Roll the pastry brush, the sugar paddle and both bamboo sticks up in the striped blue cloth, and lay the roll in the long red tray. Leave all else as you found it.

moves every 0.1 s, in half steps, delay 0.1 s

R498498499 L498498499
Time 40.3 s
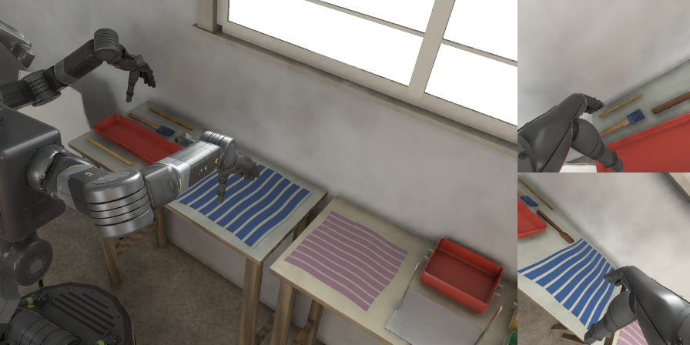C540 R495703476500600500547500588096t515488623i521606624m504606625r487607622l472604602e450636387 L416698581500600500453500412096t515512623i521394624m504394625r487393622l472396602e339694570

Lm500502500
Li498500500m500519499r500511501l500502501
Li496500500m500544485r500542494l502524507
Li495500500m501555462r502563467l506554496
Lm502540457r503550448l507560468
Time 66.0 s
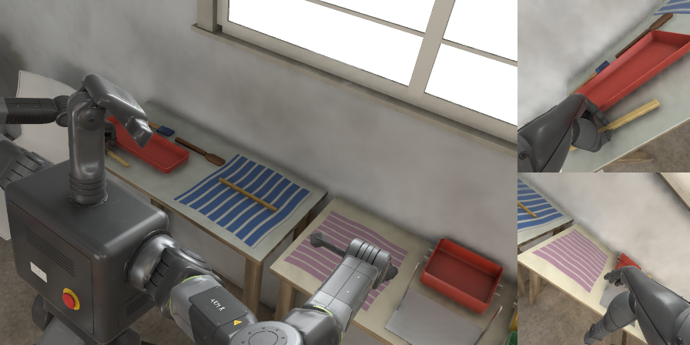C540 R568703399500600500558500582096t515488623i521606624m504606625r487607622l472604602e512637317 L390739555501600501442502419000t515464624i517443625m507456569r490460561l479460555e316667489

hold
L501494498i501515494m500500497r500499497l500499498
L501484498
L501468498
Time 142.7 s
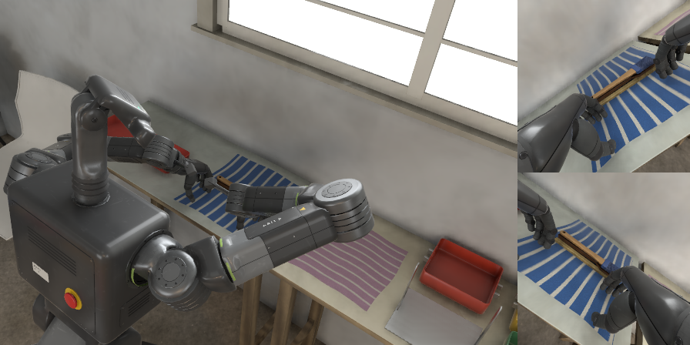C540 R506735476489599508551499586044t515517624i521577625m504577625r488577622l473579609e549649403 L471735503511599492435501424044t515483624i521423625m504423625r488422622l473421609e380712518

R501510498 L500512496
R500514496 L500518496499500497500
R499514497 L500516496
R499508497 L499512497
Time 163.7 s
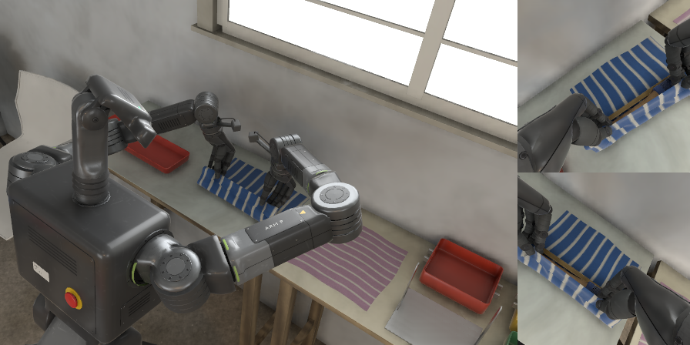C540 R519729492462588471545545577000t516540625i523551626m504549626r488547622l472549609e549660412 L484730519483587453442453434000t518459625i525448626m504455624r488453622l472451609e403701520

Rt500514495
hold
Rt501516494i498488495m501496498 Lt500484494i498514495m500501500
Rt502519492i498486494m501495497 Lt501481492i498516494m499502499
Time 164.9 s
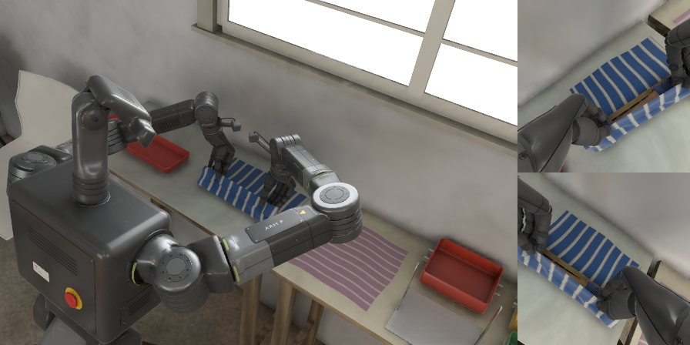C540 R519729492462588471545545577000t515540625i522550625m503548625r488547622l472549609e549660412 L484730519483587453442453434000t517458624i524448626m504454624r488453622l472451609e403701520

Rt502519493i499488495 Lt502481492i500518493
Rt503522491i500486494m501495497 Lt502478490i500520492m501503499
Rt503523491m501494497 Lt501477489m501504498
Rt502516495i499490496m501496498 Lt500484493i494514494m501502499
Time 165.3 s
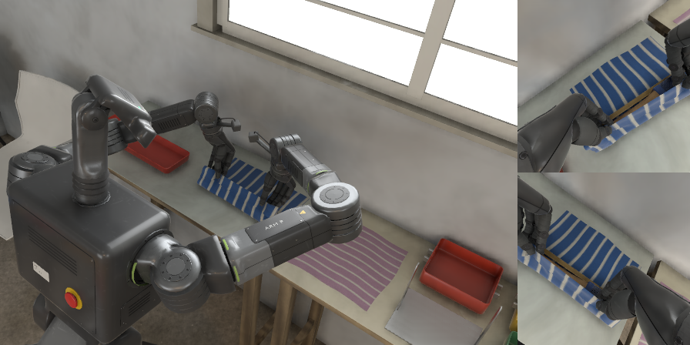C540 R519729492462588471545545577000t514539625i521550625m504549626r488547622l472549609e549660412 L484730519483587453442453434000t517457624i526448626m504454624r488453622l472451609e403701520

Rt504519493i501488495m501495497 Lt502481492i498517493m501503499
Rt504523491i501486494m500494496 Lt502478490i499519492
Rt504525489i499485493m500493496 Lt502476489i499521492m500505498
Rt504528488i500483493m501492496 Lt503473487i499522490m500505497
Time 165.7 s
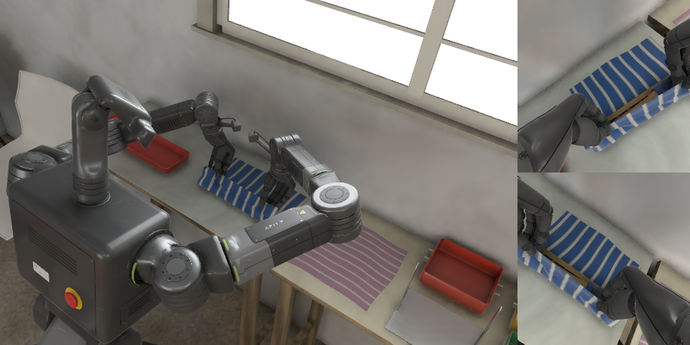C540 R518729492462588471545545577000t514539625i519550625m504549626r488547622l472549609e548660412 L484730519483587453441453434000t516457624i520446627m505454624r488453622l472451609e403701520

Rt505531486i500482492
Rm501492496
hold
hold
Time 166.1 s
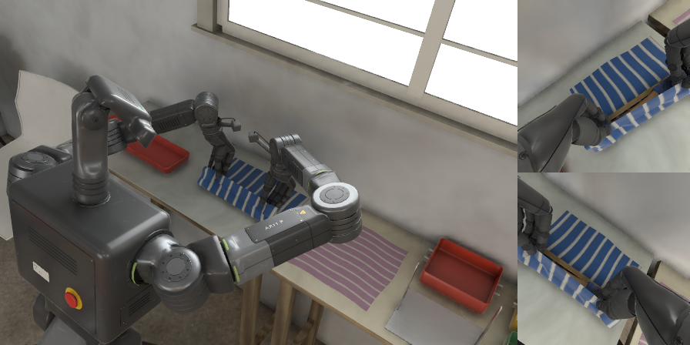C540 R518729492462588471545545577000t515540625i521550626m505549626r488547622l472549609e548660412 L484730519483587453442453434000t517457624i523446627m504454624r488453622l472451609e403701520

hold
hold
hold
hold
hold
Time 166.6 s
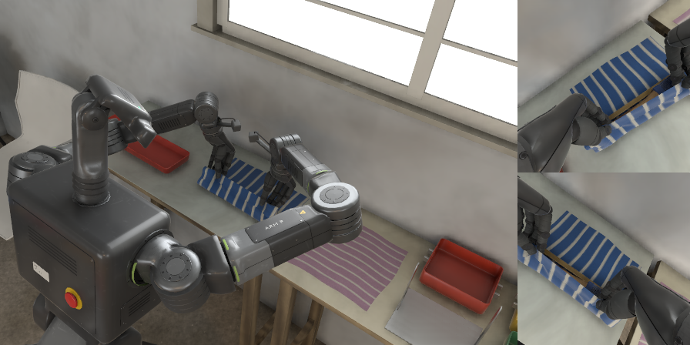C540 R518729492462588471545545577000t515540625i521550626m505549626r488547622l472549609e548660412 L484730519483587453442453434000t517456624i523446627m504454624r488453622l472451609e403701520

hold
hold
hold
hold
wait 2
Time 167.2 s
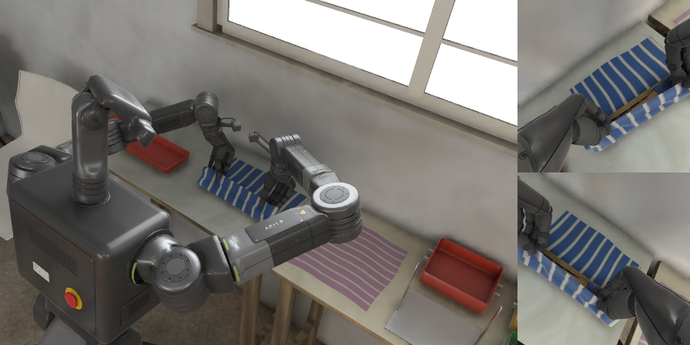C540 R518729492462588471545545577000t515540625i521550626m505549626r488547622l472549609e548660412 L484730519483587453442453434000t517456624i523446627m504454624r488453622l472451609e403701520

hold
hold
hold
hold
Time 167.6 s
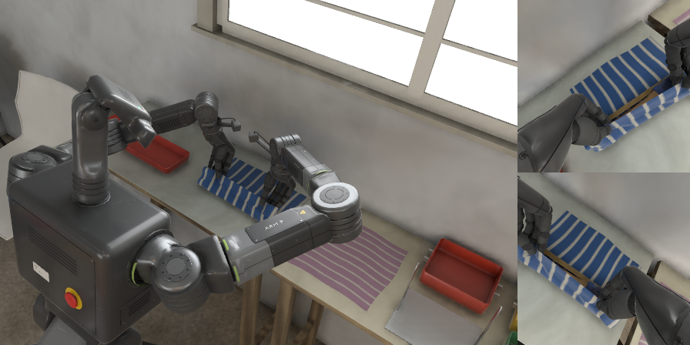C540 R518729492462588471545545577000t515540625i521550626m505549626r488547622l472549609e548660412 L484730519483587453442453434000t517456624i523446627m504454624r488453622l472451609e403701520

hold
hold
hold
hold
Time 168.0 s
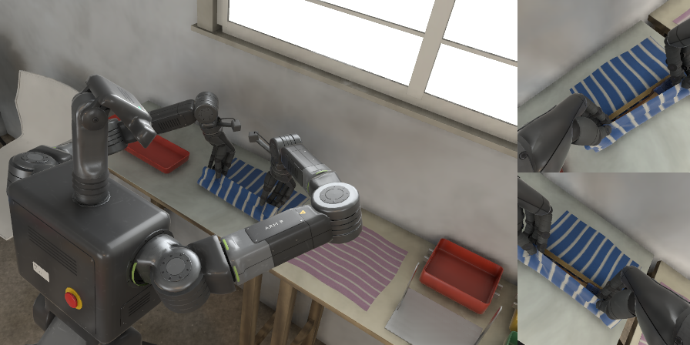C540 R518729492462588471545545577000t515540625i521550626m505549626r488547622l472549609e548660412 L484730519483587453442453434000t517456624i523445627m504454624r488453622l472451609e403701520

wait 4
R502496501t503527487i498485493m500494496r500502500l499502501 L501496503t501477489i496520492m501502499r499498501l499498501
R504494502t501505497i500504500m499512501r499513502l497513503 L504494505t499499498i498501499m500485503r498486503l496487503
Rt500474501i500532502m499532502r498538502l498530502 L510490507503500499500t498530502i499473501m500465503r499462502l497465501
R503496499502500501500t501458500i500541500m500542500r499539500l501540497 L509488509t498544501i500462499m500455501r498457499l500462498
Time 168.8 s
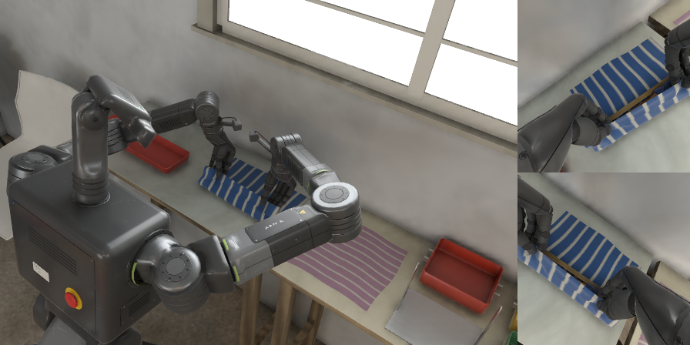C540 R519729492462588471545545577000t515541624i521554626m504555626r487555623l470557612e548660412 L485729520483587453442453434000t516457623i523444627m504446625r486444624l469443612e403701520

Rt500459500r501532497l502531495 L506488506t499542500i498468499m500467499r501470497l504470495
Rt500478498i499518497m501520497r502516497 Lt500522498i498482497m500483498r502486497
Rt500493499m500513498l502506498 Lr502494499l502493497
Rm500504500l501503499
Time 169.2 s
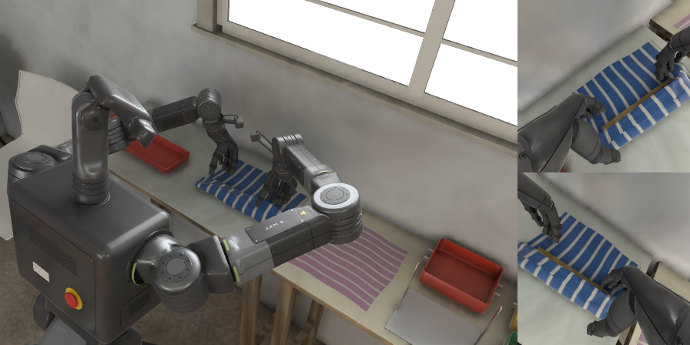C540 R519729492461588471545545577080t515499624i521594625m504594625r487594622l471594608e549660412 L486728521483587454442454433080t515501624i521407626m504406625r487406622l472406608e405700520

Ri500501500m500500501l501502499 Lr500499500
Rm500497501
hold
hold
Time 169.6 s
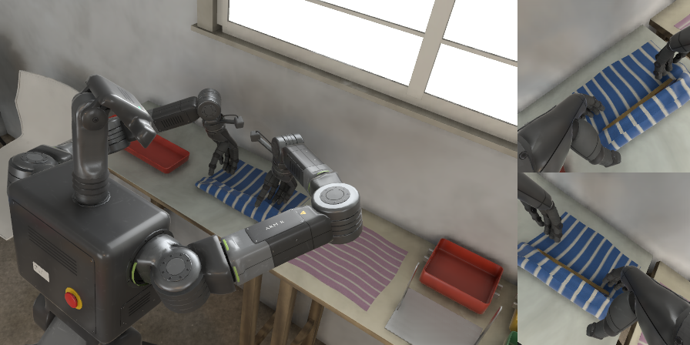C540 R519729492461588471545545577083t515498624i521595625m504596625r488595621l473594607e549660412 L486728521484587454441454433082t515502624i521405625m504405625r487404622l473406607e405700520

hold
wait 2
R497490496502500496500
R496478495506500494500e497476494
R495460493511500492500e495456484
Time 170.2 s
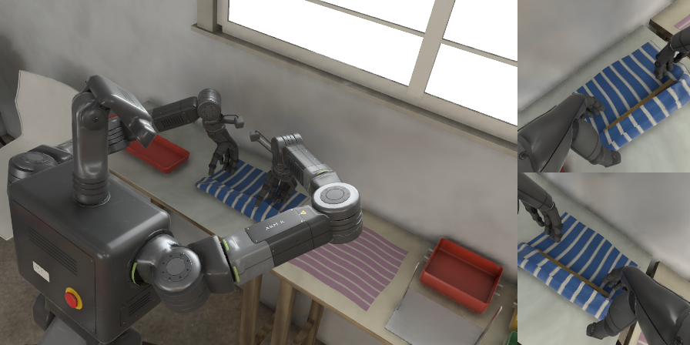C540 R519728492462588472546544577082t515498624i521595625m504595625r488595621l473594607e549660412 L486728521483587454441454433082t515502624i521405625m504405625r487404622l473406607e405700520

R498448487515500490500
R501442473516500486500
R508442459516500486500
R517450439513500489500
